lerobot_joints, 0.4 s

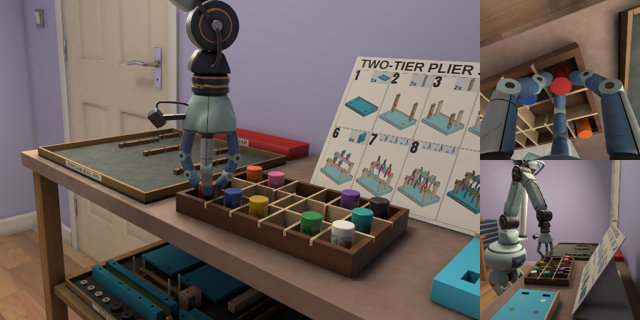R joints 13 17 120 4 34 -76, 379 -93 54, 0 0 -100, 50 87 0, 25, tips 0 -20 146, 19 11 146, -16 9 146. Torso joints 230. Base. Camera 84 -712 280, 48 84 -26, 87 -49 4
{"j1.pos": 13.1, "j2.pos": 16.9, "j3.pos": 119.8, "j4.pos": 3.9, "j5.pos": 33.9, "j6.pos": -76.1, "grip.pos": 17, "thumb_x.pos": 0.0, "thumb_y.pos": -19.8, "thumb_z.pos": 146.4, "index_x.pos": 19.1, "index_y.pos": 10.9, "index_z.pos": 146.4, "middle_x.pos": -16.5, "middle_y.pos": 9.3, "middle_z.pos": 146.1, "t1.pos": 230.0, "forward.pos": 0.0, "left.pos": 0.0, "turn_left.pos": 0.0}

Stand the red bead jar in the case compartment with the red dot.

{"j1.pos": 13.1, "j2.pos": 16.9, "j3.pos": 119.8, "j4.pos": 3.8, "j5.pos": 34.0, "j6.pos": -76.1, "grip.pos": 28, "thumb_x.pos": 0.0, "thumb_y.pos": -29.1, "thumb_z.pos": 146.8, "index_x.pos": 26.3, "index_y.pos": 15.8, "index_z.pos": 146.9, "middle_x.pos": -24.7, "middle_y.pos": 14.1, "middle_z.pos": 146.6, "t1.pos": 230.0, "forward.pos": 0.0, "left.pos": 0.0, "turn_left.pos": 0.0}
